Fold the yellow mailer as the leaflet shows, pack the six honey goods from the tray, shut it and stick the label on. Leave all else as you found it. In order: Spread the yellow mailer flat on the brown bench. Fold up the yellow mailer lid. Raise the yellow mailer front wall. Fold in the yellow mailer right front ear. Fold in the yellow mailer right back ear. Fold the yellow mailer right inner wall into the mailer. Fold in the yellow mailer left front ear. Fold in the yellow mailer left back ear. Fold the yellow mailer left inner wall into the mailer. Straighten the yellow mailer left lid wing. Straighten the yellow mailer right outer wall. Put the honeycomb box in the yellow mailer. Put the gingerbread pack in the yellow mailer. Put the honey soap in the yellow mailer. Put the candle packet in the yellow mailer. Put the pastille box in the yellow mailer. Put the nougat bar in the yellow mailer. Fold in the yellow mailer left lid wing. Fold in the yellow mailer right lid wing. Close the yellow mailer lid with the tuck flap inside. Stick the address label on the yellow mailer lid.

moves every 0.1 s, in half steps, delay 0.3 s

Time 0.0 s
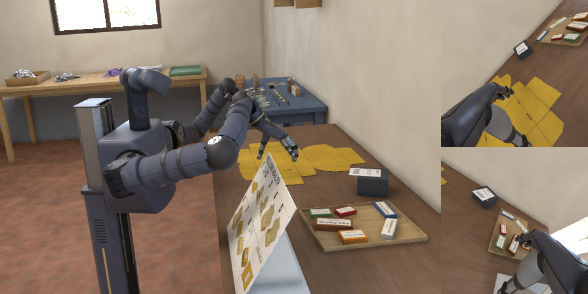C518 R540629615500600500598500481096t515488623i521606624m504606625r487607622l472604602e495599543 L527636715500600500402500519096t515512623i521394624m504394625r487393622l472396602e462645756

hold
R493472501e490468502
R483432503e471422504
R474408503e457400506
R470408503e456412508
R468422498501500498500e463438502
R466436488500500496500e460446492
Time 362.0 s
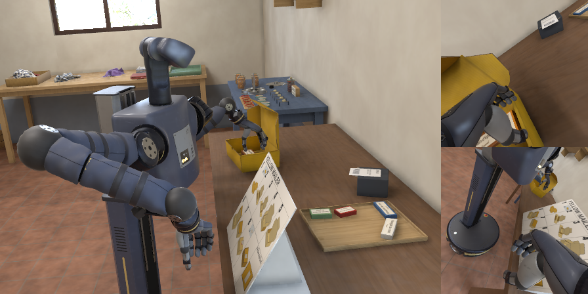C518 R473652499500600500515500599042t515518624i521575626m504575625r488575621l472578609e403568477 L529657722501600494401500484062t515492624i521415625m504415625r488414621l472412609e438650708

L544500415491514500500
L558500421493518501500
L571502432494518499500
L578504440496518500500
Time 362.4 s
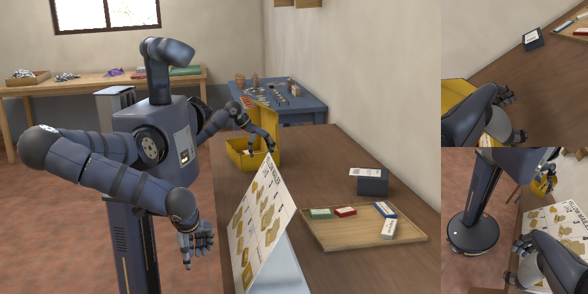C518 R473652499500600500515500599042t515518624i521575626m504575625r488575621l472578609e403568477 L536657702501599488400500493062t515492624i521415625m504415625r488414621l472412609e444652710

L580504441496520498500
L578502440496520498500
L571502437498522499500
L562504432499526497500
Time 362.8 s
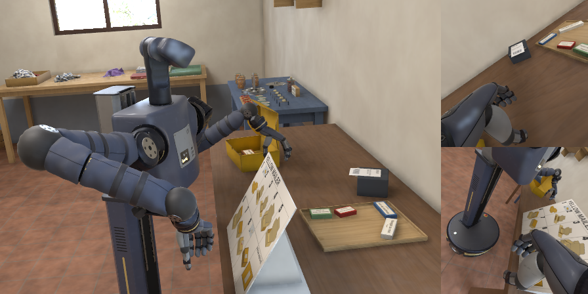C518 R473652499500600500515500599042t515518624i521575626m504575625r488575621l472578609e403568477 L552658688498599484400500508062t515492624i521415625m504415625r488414621l472412609e462649717

L547506430502532496500
L537506429502534496500
L530506428502534496500
L528508425504536495500
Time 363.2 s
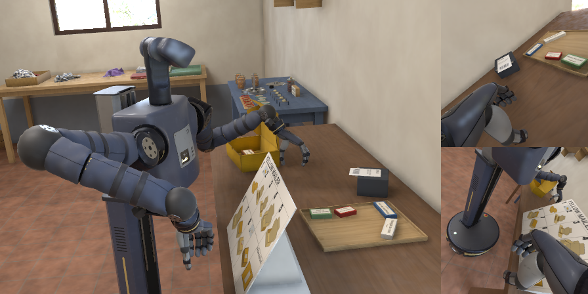C518 R473652499500600499515501599042t515518624i521575626m504575625r488575621l472578609e403568477 L565659673496599485404500528062t515492624i521415625m504415625r488414621l472412609e479644722

L524508423504536495500
L520508423503536495500
L518508426502534496500
L514508429504534497500
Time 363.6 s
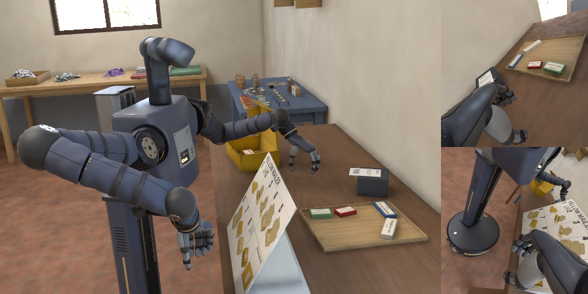C518 R473652499500600499515501599042t515518624i521575626m504575625r488575621l472578609e403568477 L571661657494599490414500552062t515492624i521415625m504415625r488414621l472412609e494637723

L512508430504536495500
L509510431503536495500
L505510434502536496500
L504508433500536496500
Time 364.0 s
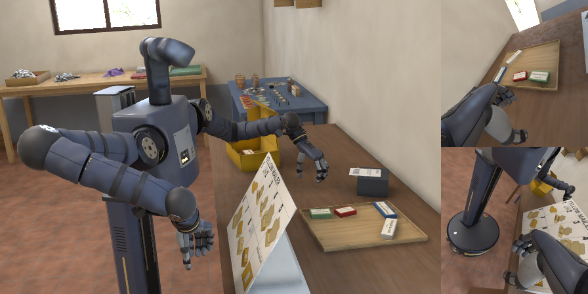C518 R473652499500600499515501599042t515518624i521575626m504575625r488575621l472578609e403568477 L574663642494600495431500572062t515492624i521415625m504415625r488414621l472412609e507637717

L503508430500534496500
L501508429500534496500
L500508431500536496500
L501508434501536498500
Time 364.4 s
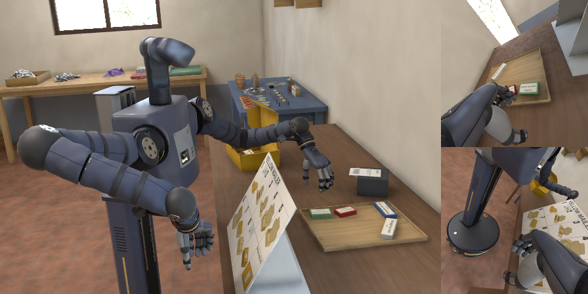C518 R473652499500600499515501599042t515518624i521575626m504575625r488575621l472578609e403568477 L575665627496600498452500588062t515492624i521415625m504415625r488414621l472412609e517643706

L500510440501534498500
L498514448500534496500
L498518459500534496500
L499522470502532496500
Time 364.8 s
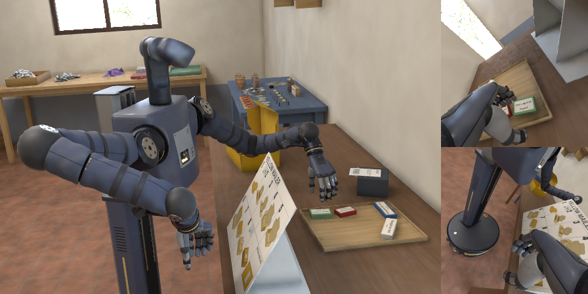C518 R473652499500600500515501599042t515518624i521575626m504575625r488575621l472578609e403568477 L575667613497600499477500597062t515492624i521415625m504415625r488414621l472412609e525646694

L498530486501524498500
L500538496499514497500
L499540502
L499532502
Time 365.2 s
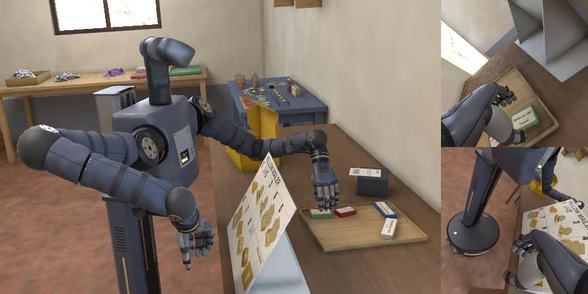C518 R473652499500600500515500599042t515518624i521575626m504575625r488575621l472578609e403568477 L575672606500600500500500600062t515492624i521415625m504415625r488414621l472412609e529647687

L500524500
L500514500
L500506500
hold
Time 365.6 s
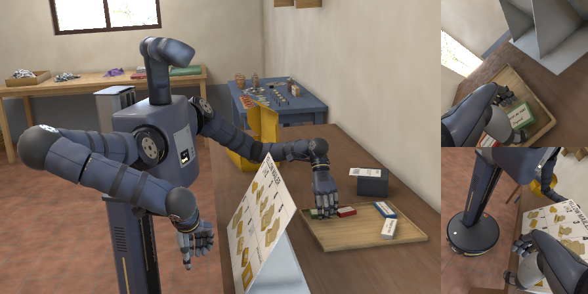C518 R473652499500600500515500599042t515518624i521575626m504575625r488575621l472578609e403568477 L575679607501600500502500600062t515492624i521415625m504415625r488414621l472412609e527649687

hold
Lt500498500i500502500m500502500r500502500l500502500
Lt500495500i500505500m500505500r500505500l500506500
Lt500495500r500505500
Lt500495500i500505500m500505500r500505500l500505500
Lt500496500i500505500m500505500r500505500l500506500
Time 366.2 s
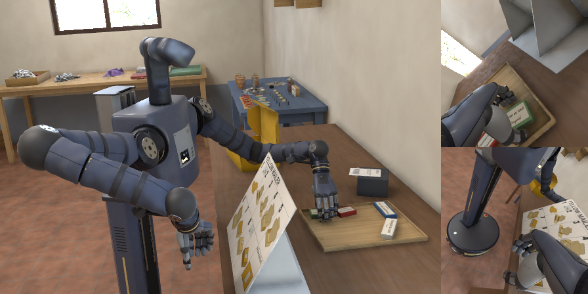C518 R473652499500600500515500599042t515518624i521575626m504575625r488575621l472578609e403568477 L575680607501600500502500600061t515492624i521416625m504416625r488415621l473413609e526650687

Lt500496500i500505500m500505500r500505500l500506500
Lt500496500i500505500m500505500r500505500l500505500
Lt500496500i500505500m500505500r500505500l500505500
Lt500496500i500505500m500505500r500505500l500505500
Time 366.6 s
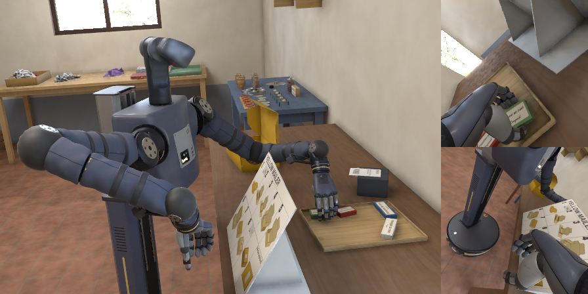C518 R473652499500600500515500599042t515518624i521575626m504575625r488575621l472578609e403568477 L575680607501600500502500600049t515486624i521422625m504422625r488422621l473421609e526650687

Lt500499500i500501500m501500500r500505500l500504500
Lt500491499i500503499m500501500r500504500
Lt501483497i500507498m500502499r500501500
Lt501478496i500510498m500505499r500502499
